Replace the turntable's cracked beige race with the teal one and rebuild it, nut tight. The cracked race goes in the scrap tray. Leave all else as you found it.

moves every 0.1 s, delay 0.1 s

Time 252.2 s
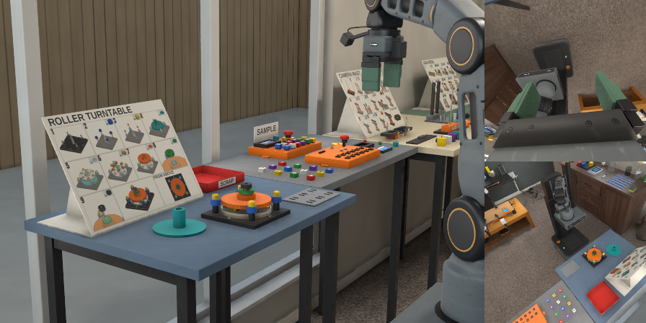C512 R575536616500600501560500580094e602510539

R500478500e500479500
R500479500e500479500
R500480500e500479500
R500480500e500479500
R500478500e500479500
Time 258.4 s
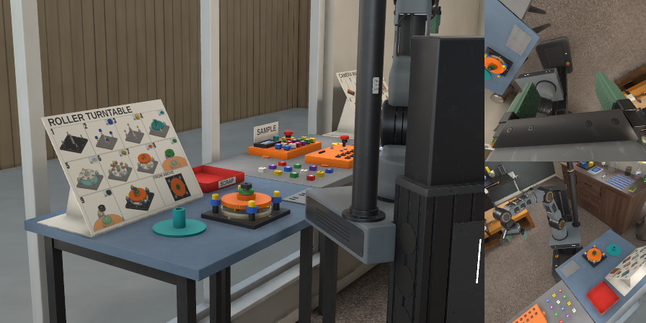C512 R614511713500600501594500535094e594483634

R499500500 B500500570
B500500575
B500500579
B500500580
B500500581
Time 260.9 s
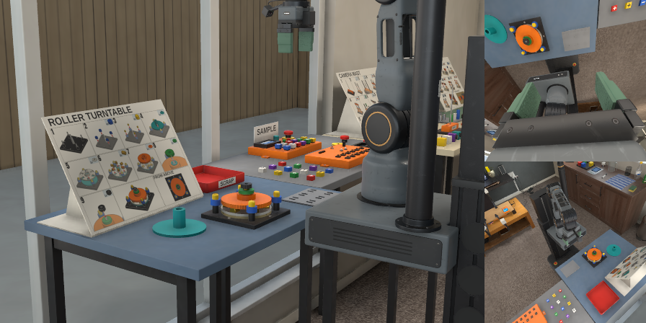C512 R530525684500600500556500583094e583482619

R465525464500501500500
R465524464
R465525464
R466525464
R466525464
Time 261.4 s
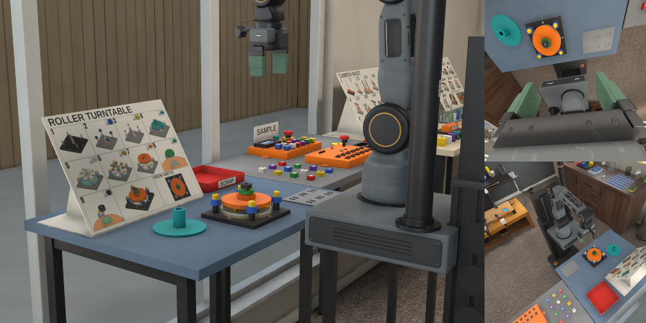C512 R512538665501600500557499582094e582482619

R468524466
R474518474500501501500
R483512483
R492506492
R497502497499500500500
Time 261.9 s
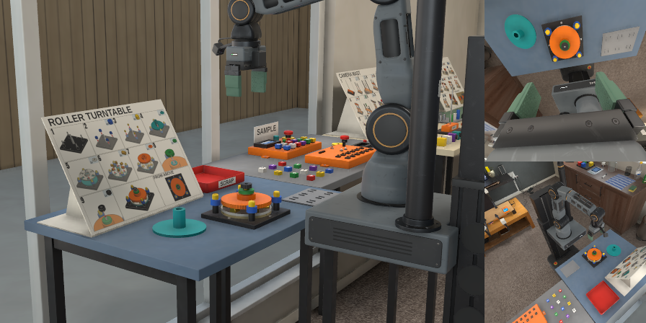C512 R501546653500600501558500582094e577482620

R499500500
hold
hold
hold
hold
R500506500500510500460
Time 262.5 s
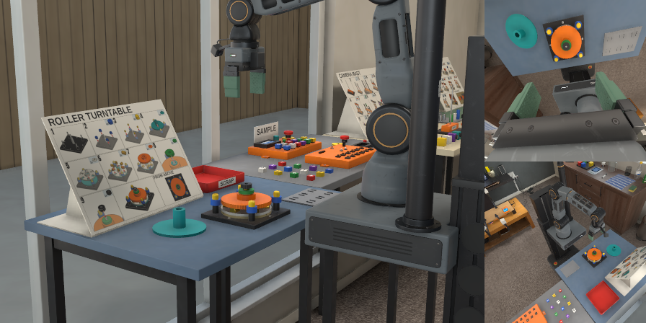C512 R500546653500600500558500582094e576482621

R500513500500521500460
R501521500500533500460
R501526501501541500500
R501528501501544500460
R500528500500545500463
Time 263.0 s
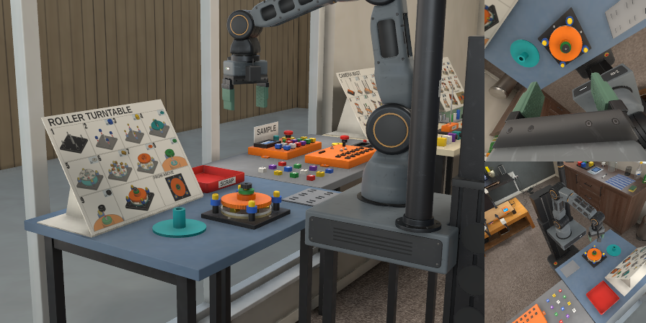C512 R500557654500600500594500535071e574483622

R500528500500546500500
R500528500500546500500
R501528500501545500500
R501528500501545500500
R501528500500545500500
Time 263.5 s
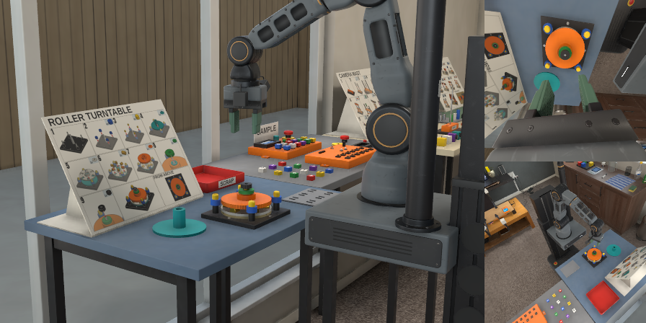C512 R501572654500600500589500454043e569484624

R500528501500546500500
R501528501501546500500
R500528500501546500500
R501528500501545501500
R501527501500544501500
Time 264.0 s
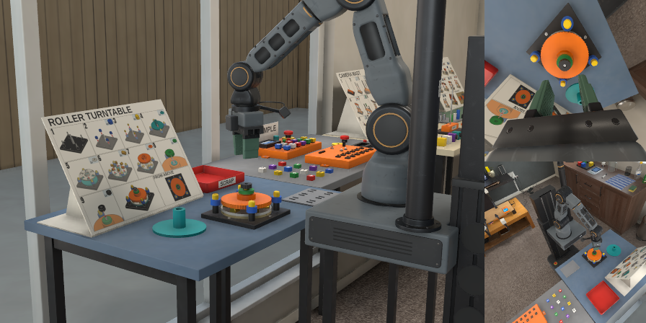C512 R501587654500600500526500403043e561486627

R501522500500537500500
R500516500500528500500
R500508500500515500500
R500503500
hold
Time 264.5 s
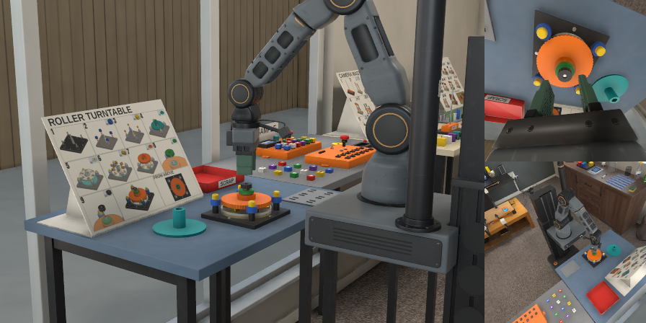C512 R501595654500600500484500401043e557488629

R500500500
hold
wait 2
R500506500
R499514501
R499520501
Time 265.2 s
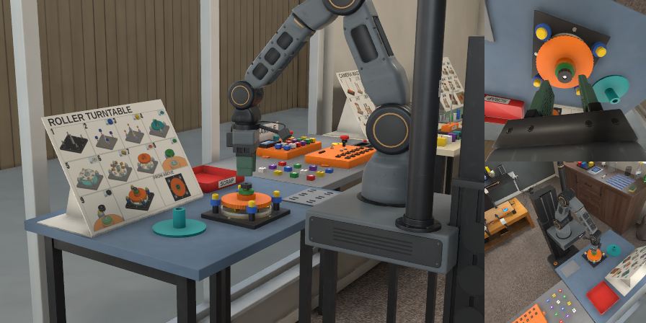C512 R501597654500600500484500401043e555488630

R500520500
R500515500
R500510500501500500460
R500505500501500500460
R500502500500500500460
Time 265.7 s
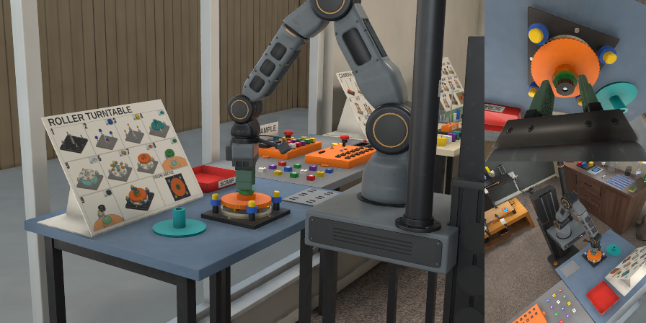C512 R500604654500600500484500401043e551491632

R500501500
R500500500500500500462
hold
hold
hold
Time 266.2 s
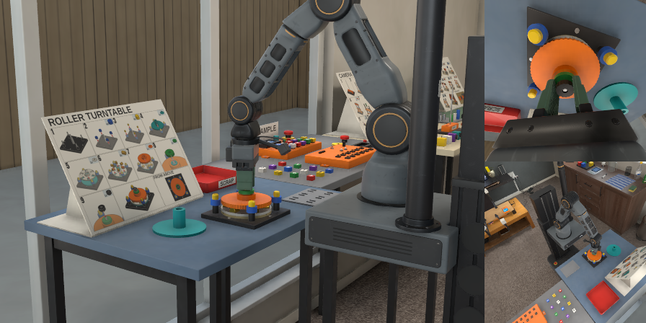C512 R500605654500600500484500401026e550491632

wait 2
R500500500500476500500
R500500500500451500500
R500500500500440500500
R500500500499439500500
R500500500499439500500
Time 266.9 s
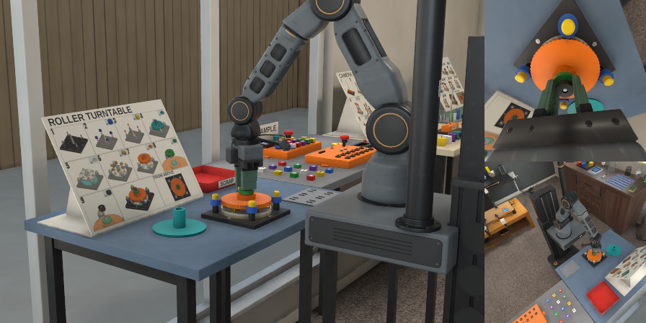C512 R500605654500600501558500419026e551491632

R500500500499439500500
R500500500499439500500
R500500500499439500500
R500500501499439500500
R499500501499439500500
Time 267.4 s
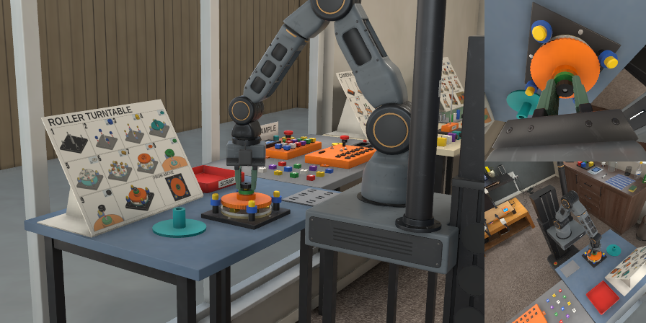C512 R501605654499600500599501516026e551491632

R499500501499439500500
R499500501500439500500
R499500500500439500500
R499500500500439500500
R498500500499439500500
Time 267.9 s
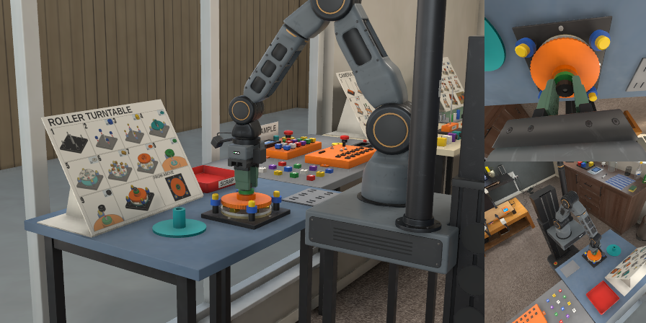C512 R501605654500600500530500595026e551491632

R498500500499439500500
R498500500499439500500
R498500500499439500500
R498500499499439500500
R498500499499439500500
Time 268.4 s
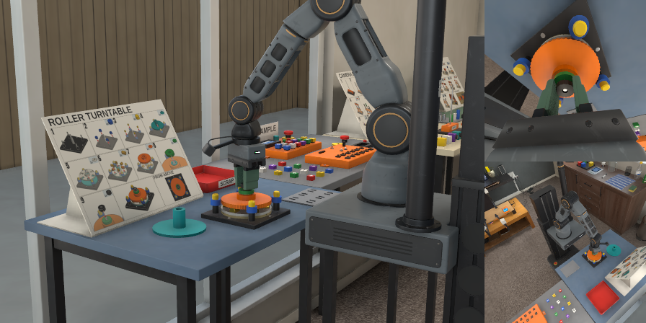C512 R501605655500600501428500570026e551491632

R499500499499439500500
R499500499499439500500
R499500499498439500500
R499500499498439500500
R499500499499439500500
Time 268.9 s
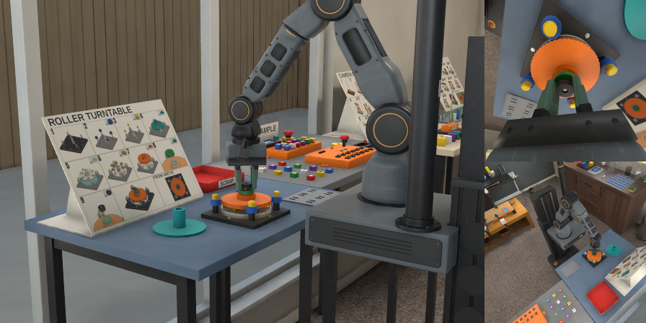C512 R501604655500600500406500467026e551491632

R500500499500443500510
R500500499500463500500
hold
hold
hold
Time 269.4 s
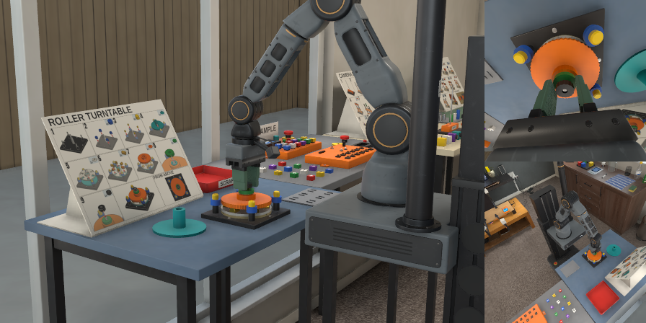C512 R500604654500600501437500422036e551491632

hold
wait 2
R500500500500524500500
R500500500500548500500
R500500500500560500500
R500500500500560500500
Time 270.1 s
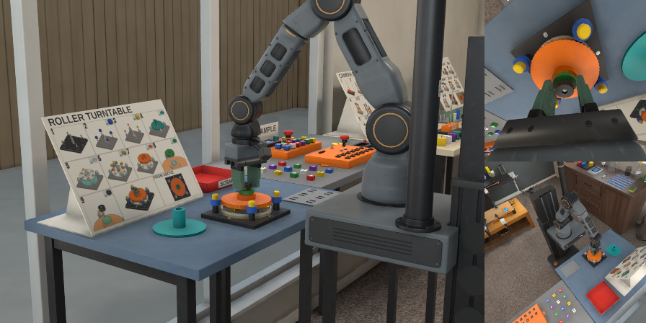C512 R500604654500600500410500457036e551491632

R500500500500560500500
R500500500500560500500
R500500500500561500500
R500499500500561500500
R500499500500560499500
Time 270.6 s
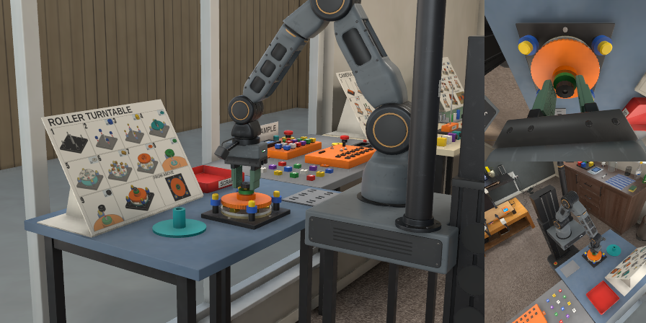C512 R500604654500600500421500561036e551491632

R500500500500560499500
R500501500501560500500
R500500500501560500500
R500499500500561500500
R500500500500561500500
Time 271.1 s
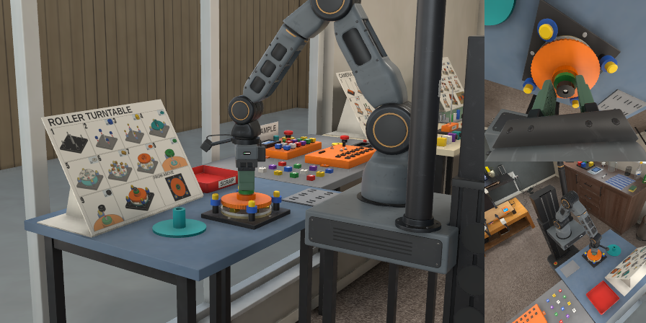C512 R500604654500600500518500598036e551491632

R500500500500560500500
R500500500500560500500
R500500501500560500500
R500500501500560500500
R500500500500561500500
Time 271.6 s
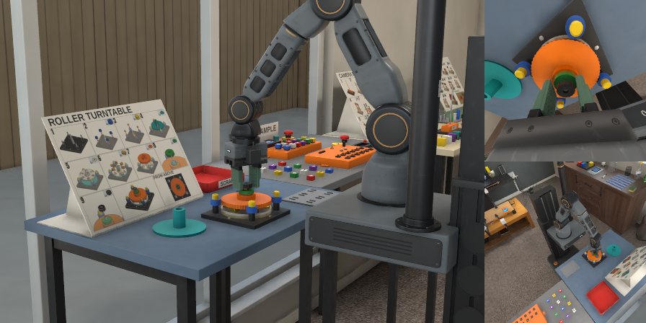C512 R500604654500600500596500529036e551491632

R500500500501561500500
R500500500501560499500
R500500500500560500500
R500500500500560500500
R500500500500560500500
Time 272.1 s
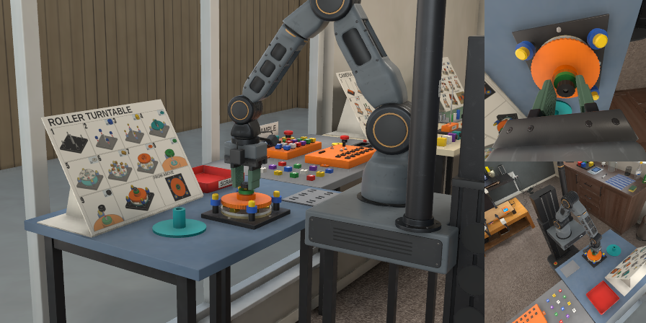C512 R500604654500600500569500428036e551491632

R500500500500560500500
R500500500501557500464
R500500500501539500500
R500500499500515500500
R500500500500482500500
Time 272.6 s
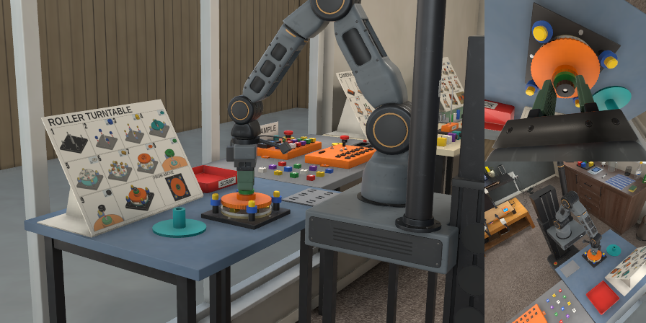C512 R500604654500600500488500401030e551491632

R500500500500455500500
R500500500499441500500
R500500500500439500500
R500500500500439500500
R500499500499439500500
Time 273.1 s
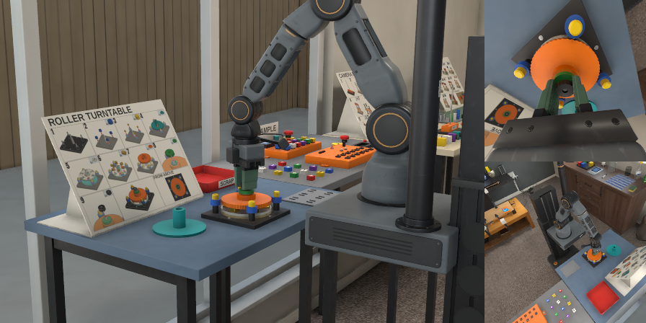C512 R500604654500600500567500426026e551491632

R500499501499439500500
R500499501500439500500
R500499501500439500500
R499499501499439500500
R499499501500439500500
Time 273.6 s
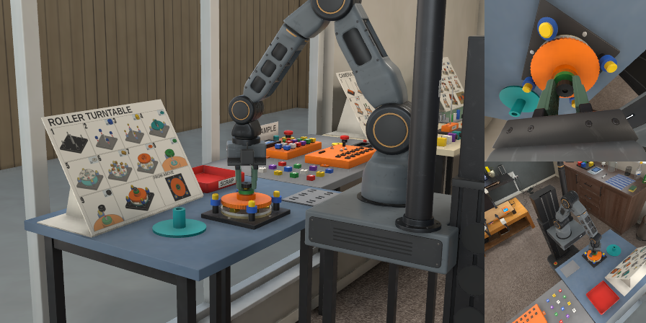C512 R501604654500600500596500527026e551491632

R499499501500439500500
R499499501500439500500
R499499501499439500500
R498499500499439500500
R498499500499439500500
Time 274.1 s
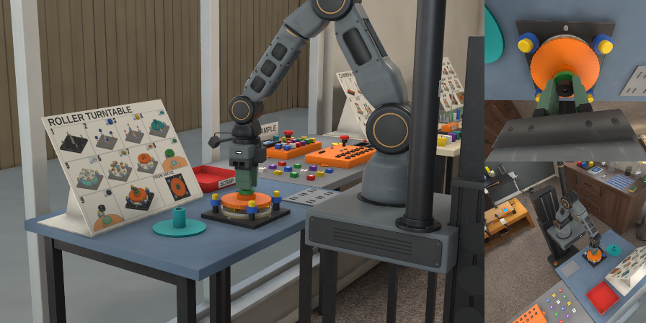C512 R501604654500600500519500598026e551491632

R498499500499439501500
R498499500499439501500
R498499500499439500500
R499499499499439500500
R499499499499439500500
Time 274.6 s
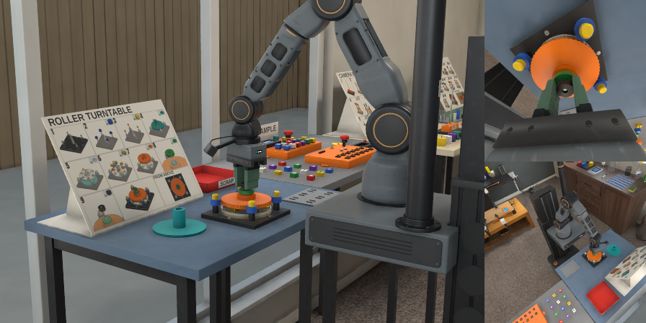C512 R501604655500600501421500561026e551491632

R499499499499439500500
R499499499499439500500
R499499499499439500500
R499499499499439499500
R500499499499443499510
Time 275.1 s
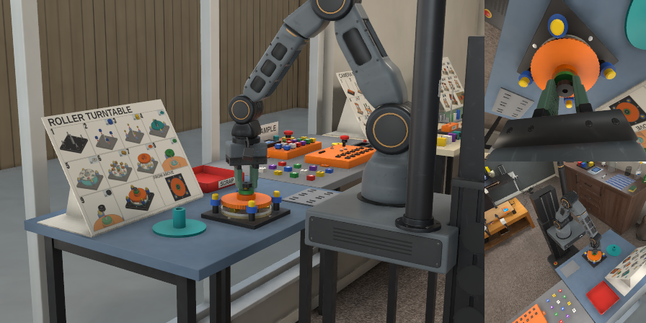C512 R500604655500600500410500456026e551491632

R500499499499464500500
R500499499500486500500
hold
hold
R500500500
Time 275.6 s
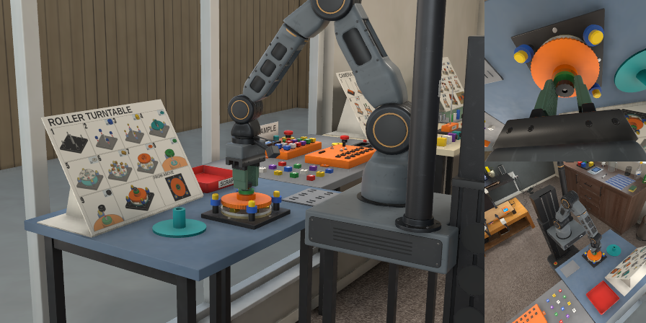C512 R500604654500600501437500422036e551491632

hold
hold
R500500500500525500500
R500500500500549500500
R500500500500560500500
R500500500500560500500
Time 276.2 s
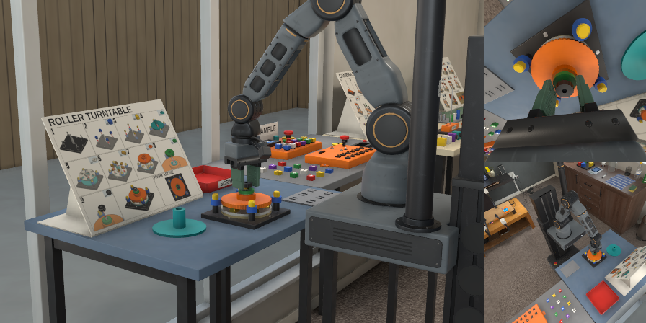C512 R500604654500600500410500457036e551491632

R500500500500560500500
R500500500500560500500
R500500500500560500500
R500500500500561500500
R500500500500561499500
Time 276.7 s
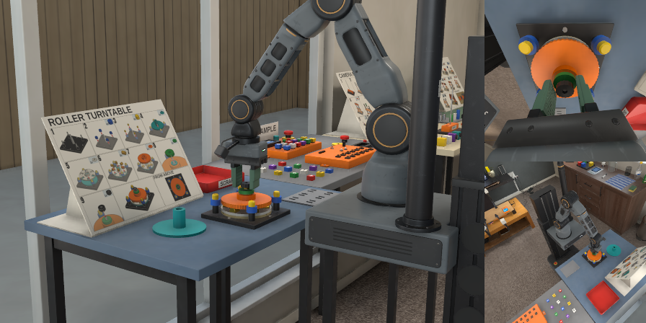C512 R500604654499600500421500561036e551491632

R500500500500560499500
R500500500501560500500
R500500500501560500500
R500500500500561500500
R500500501500561500500
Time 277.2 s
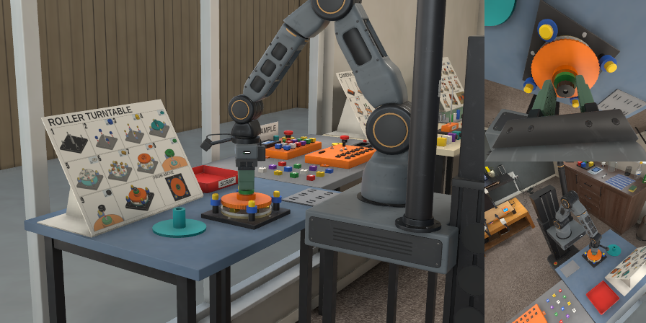C512 R500604654500600500518500598036e551491632

R500500501500560500500
R500500500500560500500
R500500500500560500500
R501500500500560500500
R501500500500561500500
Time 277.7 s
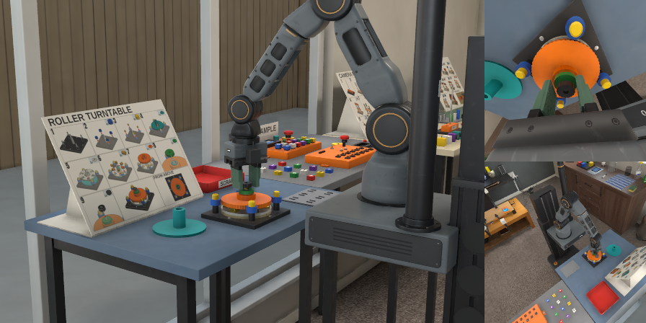C512 R500604654500600500596500529036e551491632

R500500500501561500500
R499500500501560499500
R500500500500560500500
R500500500500560500500
R500499500500560500500
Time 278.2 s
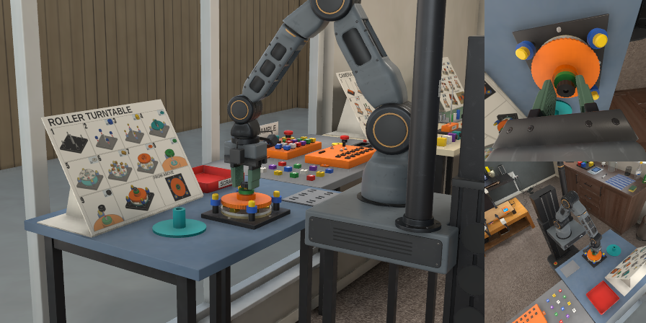C512 R500604654500600500569500428036e551491632

R500500500500560500500
R500500500501557500464
R500500500501539500500
R500500500500515500500
R500500500500482500500
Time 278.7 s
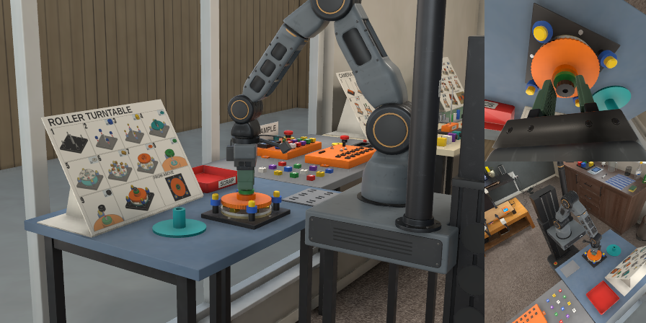C512 R500604654500600500487500401030e551491632

R500500500500455500500
R500500500499441500500
R500500500499439500500
R500500500500439500500
R500500501500439500500
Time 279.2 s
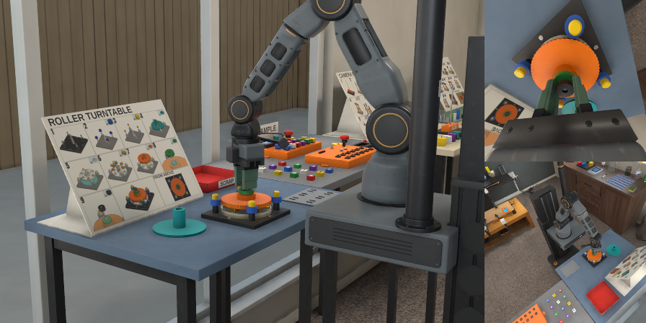C512 R500604654500600500566500425027e551491632

R500500501499439500500
R500500501499439500500
R500500501499439500500
R499500501500439500500
R499500501500439500500
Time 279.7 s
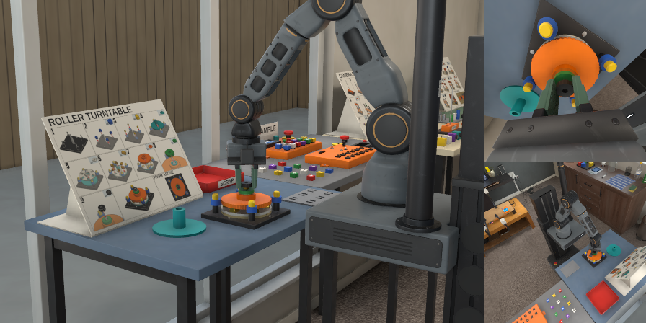C512 R501604654500600500597500526027e551491632

R499500501500439500500
R499500501500439500500
R499500501499439500500
R499500501499439500500
R498500500500439500500
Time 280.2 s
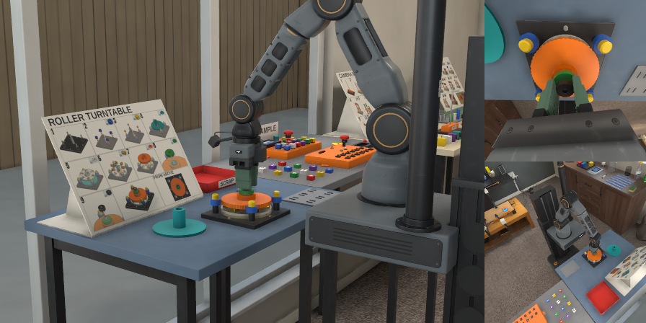C512 R501604654500600500520500598027e551490632

R498500500499439500500
R498500500499439500500
R498500500499439500500
R499500500499439500500
R499500499499439500500
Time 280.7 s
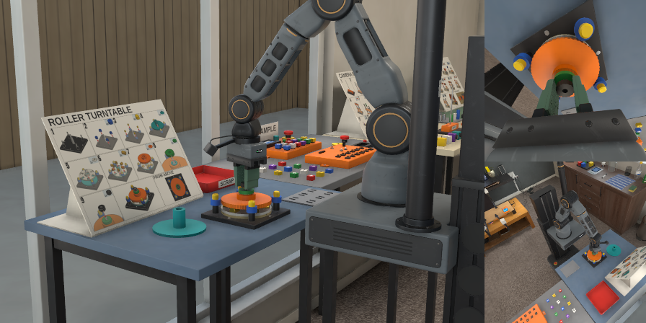C512 R501604655500600500421500561027e551491632

R499500499499439500500
R499500499499439500500
R499500499499439500500
R500500499499439499500
R500500499499443499510
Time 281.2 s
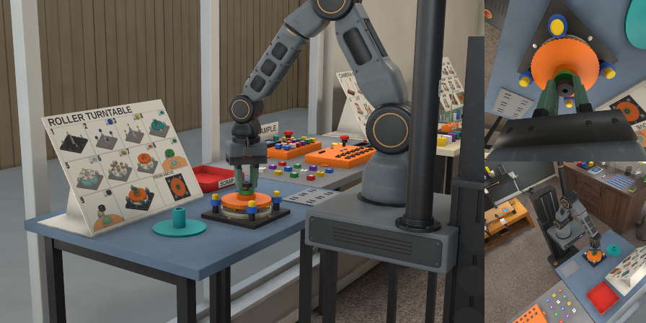C512 R500604655500600500410500457027e551491632

R500500499499463499509
hold
R500500499500498500500
hold
hold
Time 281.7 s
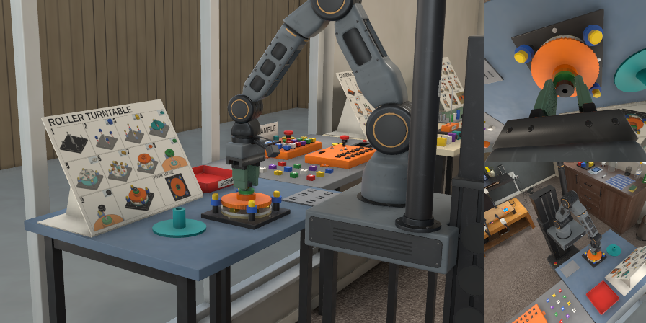C512 R500604654500600500437500422036e551491632

hold
hold
R500500501500524500500
R500500501500549500500
R500500500500560500500
R500500500500560500500
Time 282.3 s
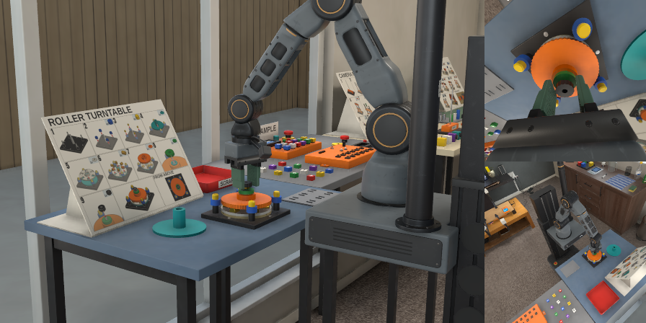C512 R500604654500600500409500458036e551491632

R500499500500560500500
R500499500500561499500
R500500500500561499500
R500501500501560500500
R501500500501560500500
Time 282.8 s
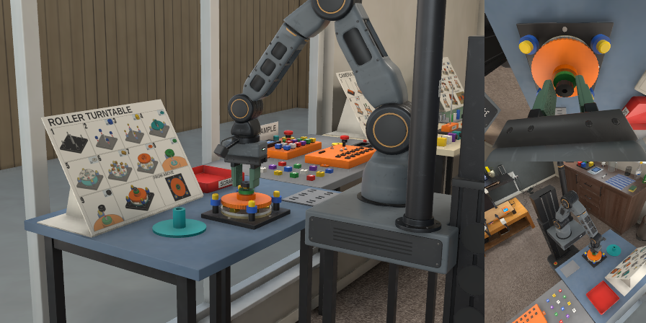C512 R500604654500600500421500561036e551491632

R500500500500560500500
R500500500500560500500
R500500500500561500500
R500500500500561500500
R500500500500560500500
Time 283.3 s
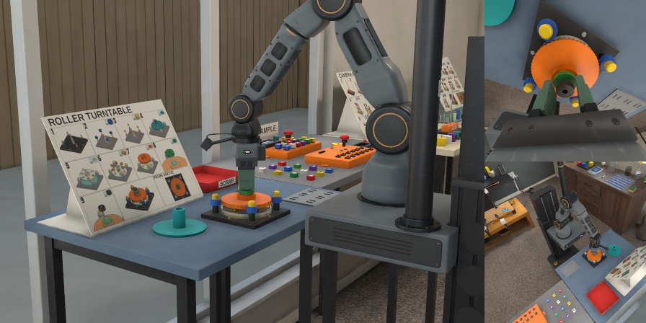C512 R501604654499600500519500598036e551490632

R500500500500560500500
R500499500500560500500
R500500500500560499500
R500500500500560499500
R500500500501561500500
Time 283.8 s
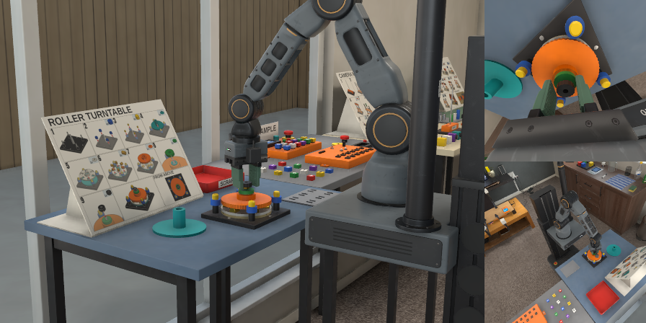C512 R500604654500600500596500529036e551491632

R500500500501561500500
R500500500500560500500
R500500500500560500500
R500500500501560500500
R500500500501560500500
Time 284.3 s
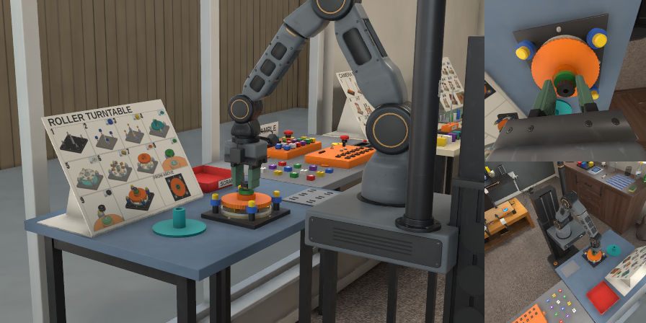C512 R500604654500600500569500428036e551491632

R500500500500561500500
R500500500500557500464
R500500500500539500500
R500500500500515500500
R500500500500482500500
